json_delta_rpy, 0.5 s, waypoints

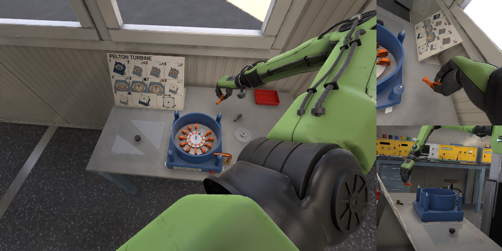R 437 -507 196, 6 -10 -99, 98 19 4, 7, tips 16 37 124, 24 60 125, 6 58 125, -10 43 56. Base. Head -37 57. Camera 105 -43 781, 43 -33 -84, -61 -80 0

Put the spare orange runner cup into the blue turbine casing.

{"arm": {"position": {"x": 0.5, "y": 119.2, "z": 22.4}, "rotation": {"roll": 1.3, "pitch": -2.2, "yaw": 9.8}, "grip": 0.00, "thumb": {"thumb_x": 0.9, "thumb_y": 11.5, "thumb_z": -3.4}, "index": {"index_x": -1.1, "index_y": -6.0, "index_z": -1.9}, "middle": {"middle_x": -0.5, "middle_y": -5.9, "middle_z": -2.2}, "ring": {"ring_x": 0.0, "ring_y": 1.0, "ring_z": -1.0}}, "base": {"forward": 0.1, "left": 0.0, "turn_left": 0.0}}
